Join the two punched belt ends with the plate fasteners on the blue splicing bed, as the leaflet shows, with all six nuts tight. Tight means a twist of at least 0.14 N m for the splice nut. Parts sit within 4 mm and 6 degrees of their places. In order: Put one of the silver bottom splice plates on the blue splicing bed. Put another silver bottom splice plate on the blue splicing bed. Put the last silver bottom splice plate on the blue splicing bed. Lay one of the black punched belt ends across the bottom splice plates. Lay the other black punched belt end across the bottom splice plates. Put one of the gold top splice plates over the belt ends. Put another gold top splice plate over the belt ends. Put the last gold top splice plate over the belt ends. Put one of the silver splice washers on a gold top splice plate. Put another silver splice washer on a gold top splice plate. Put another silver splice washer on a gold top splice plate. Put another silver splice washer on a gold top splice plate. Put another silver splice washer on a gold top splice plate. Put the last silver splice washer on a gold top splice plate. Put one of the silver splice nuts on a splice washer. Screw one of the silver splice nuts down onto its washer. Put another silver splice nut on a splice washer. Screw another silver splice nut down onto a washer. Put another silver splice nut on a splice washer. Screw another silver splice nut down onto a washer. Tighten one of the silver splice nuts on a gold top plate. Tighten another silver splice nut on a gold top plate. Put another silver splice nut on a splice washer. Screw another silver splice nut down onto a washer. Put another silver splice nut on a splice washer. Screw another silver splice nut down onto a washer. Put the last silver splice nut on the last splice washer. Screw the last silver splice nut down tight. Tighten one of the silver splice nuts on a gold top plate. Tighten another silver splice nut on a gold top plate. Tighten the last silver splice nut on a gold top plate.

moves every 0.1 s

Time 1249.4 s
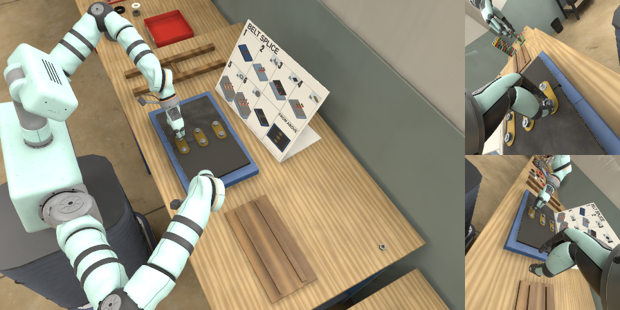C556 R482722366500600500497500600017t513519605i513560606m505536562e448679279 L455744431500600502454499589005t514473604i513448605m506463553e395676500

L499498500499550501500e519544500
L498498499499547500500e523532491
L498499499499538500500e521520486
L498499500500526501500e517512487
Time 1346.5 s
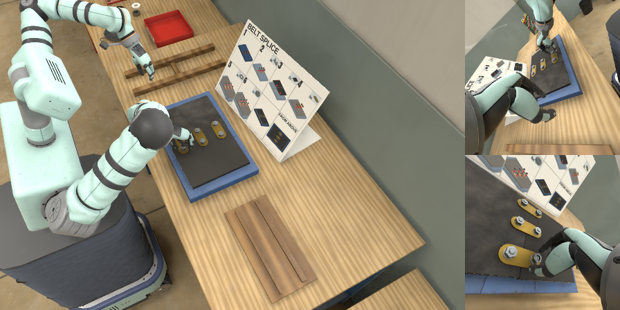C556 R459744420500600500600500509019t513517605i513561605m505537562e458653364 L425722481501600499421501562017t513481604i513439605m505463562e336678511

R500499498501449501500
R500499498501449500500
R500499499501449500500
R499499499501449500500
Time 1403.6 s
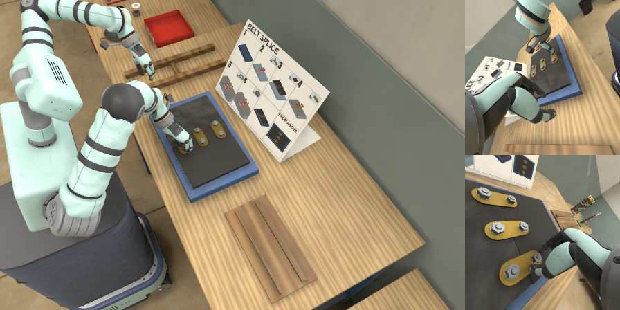C556 R460745420499600500581500442017t513518604i513560605m506537558e439648381 L425722481500600500421501562017t513481604i513439605m506464562e336678511

hold
Rt500501500m500500503
hold
hold
hold
hold
Rt499500501
hold
hold
Rt499500500
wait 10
Rt499500499
hold
hold
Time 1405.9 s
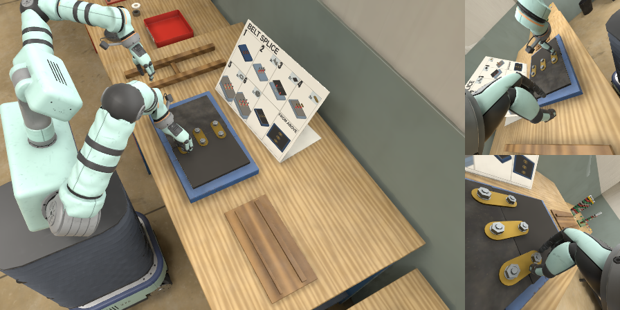C556 R460745420499600500581500442017t512519604i513561605m506536562e439648381 L425722481500600500421501562017t513481604i513439605m506464562e336678511

hold
hold
Rt500500501
hold
hold
hold
Rt501499500
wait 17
Rt501499500
R500497499
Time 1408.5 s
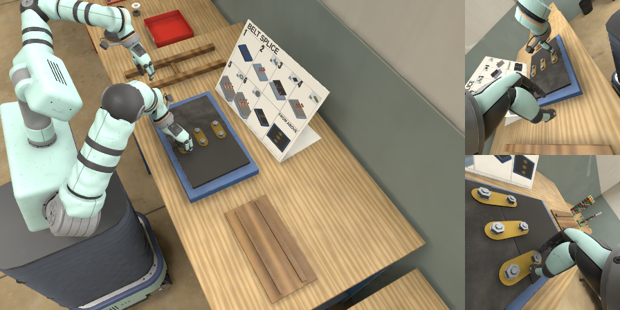C556 R460745420499600500582500442017t513519604i513561605m506536562e439648381 L425722481500600500421501562017t513481604i513439605m506464562e336678511

R500493498
R499488498500498500500
R499485498500494500500t500501500
R499484498500490500500t499501500
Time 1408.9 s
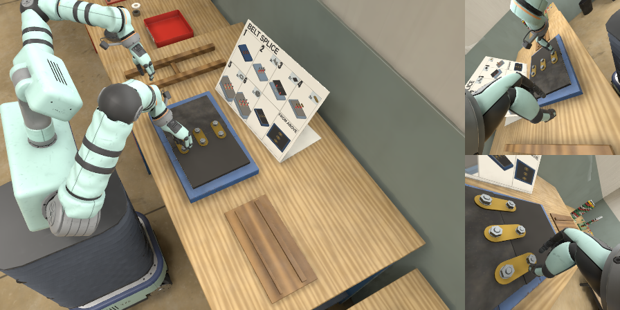C556 R459740420499600500585500447017t513519605i513560605m505536562e439646378 L425722481500600500421501562017t513481604i513439605m505464562e336678511

R499484498501485500500
R500488499501487500500
R500494499500494499500
hold
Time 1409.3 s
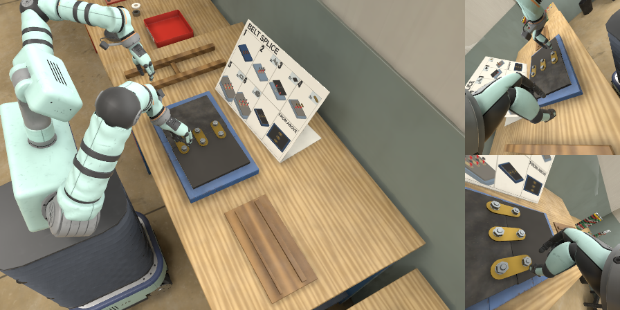C556 R459736420500600500592500460016t513519604i513560605m505536562e439643373 L425722481500600500421501562017t513481604i513439605m505464562e336678511

R499499499500500500500
hold
Rt500499500i500501501m500500501
Rt500493501i500509502m499501508
Rt500483501i501516501m498511528
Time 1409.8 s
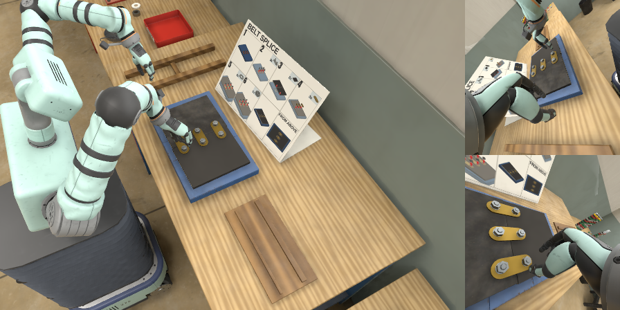C556 R459736420500600500592500460019t513518605i513562606m505536564e439642373 L425722481500600500421501562017t513481604i513439605m505464562e336678511

Rt500475500i502524499m498537540
Rt500477498i502521498m499549533
Ri504513498m500538516
Rm500521502
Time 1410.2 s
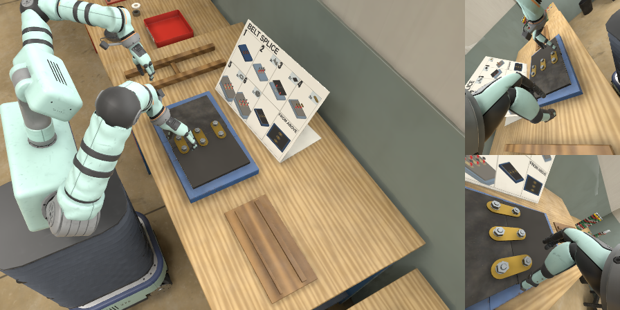C556 R459736420500600500592500460081t512491604i516588605m503582606e439643373 L425722481500600500421501562017t513481604i513439605m505464562e336678511

Rt500497499m500510499
hold
R500499499500493500500m500504500
R500498499500481500500i500501500
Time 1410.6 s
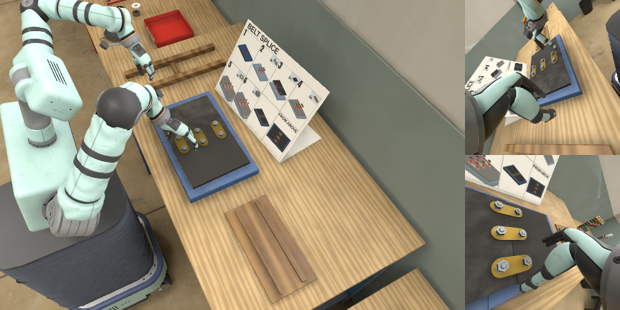C556 R459736420500600500595500468081t512489603i518589604m503589605e440642373 L425722481501600500421501562017t513481604i513439605m505464562e336678511

R500498498500467500500
R500499498500455500500
R500500499501449501500
R500499499501447501500
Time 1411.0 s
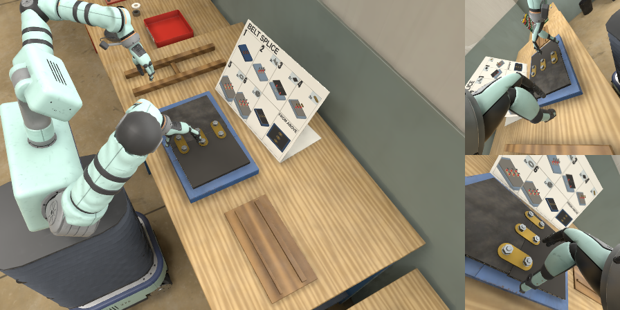C556 R459736420499600499593501536081t512489603i517588605m503590605e452645358 L425722481501600500421501562017t513481604i513439605m505464562e336678511

R500499498501446500500
R499499498501446500500
R499499499501449500500
R500499498500453501500
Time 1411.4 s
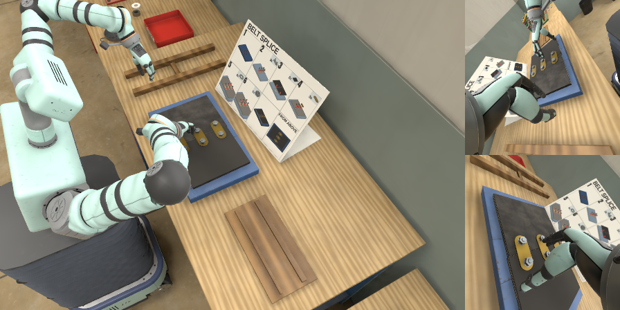C556 R459737419500600499539501592081t512489603i517588605m503590605e467657336 L425722481501600500421501562017t513481604i513439605m505464562e336678511

R500498499500455501500
R500498500501457501500e519535482
R501499500501457501500e524549486
R501499499501460501500e520547495
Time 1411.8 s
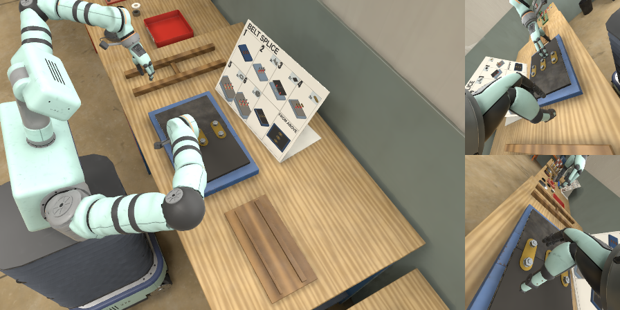C556 R460736419501600499475501597081t512489603i517588605m503590605e474670328 L425722481500600500421501562017t513481604i513439605m505464562e336678511

R500499499501465502500e514537503
R499498499501475502500
R497499499501489501500
hold
